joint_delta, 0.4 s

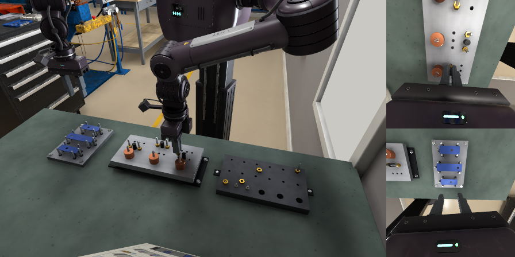R joints 120 62 -129 120 -73 5 124, 403 -284 183, 0 0 -100, 34 -94 0, 34. L joints 88 30 -112 111 -69 -10 93, 382 93 80, 0 0 -100, -97 -23 0, 5. Torso joints 834. Base. Camera 824 395 571, -69 -38 -61, -49 87 0

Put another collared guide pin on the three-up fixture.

L499500499501501498500495 B500500500
